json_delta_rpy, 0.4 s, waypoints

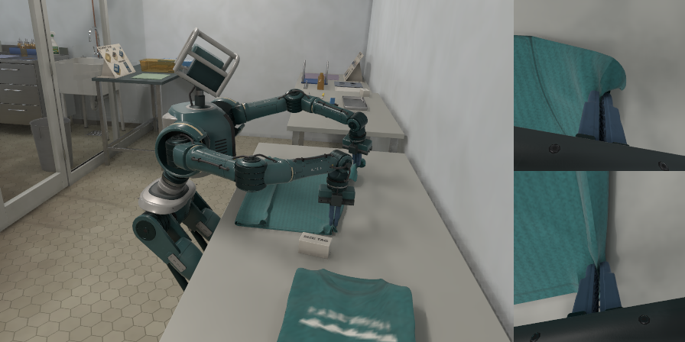R 554 -184 832, 1 0 -100, 100 9 1, 4. L 617 289 877, 10 35 -93, 91 -41 -6, 4. Base. Camera 571 -1385 1468, -21 91 -37, 97 24 3

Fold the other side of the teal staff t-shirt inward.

{"right": {"position": {"x": -7.7, "y": -1.1, "z": 10.5}, "rotation": {"roll": 0.5, "pitch": -3.1, "yaw": -0.2}, "grip": 0.00}, "left": {"position": {"x": -31.7, "y": -3.2, "z": 41.6}, "rotation": {"roll": 5.8, "pitch": -2.7, "yaw": 5.1}, "grip": 0.00}, "base": {"forward": -0.7, "left": -0.1, "turn_left": 0.0}}
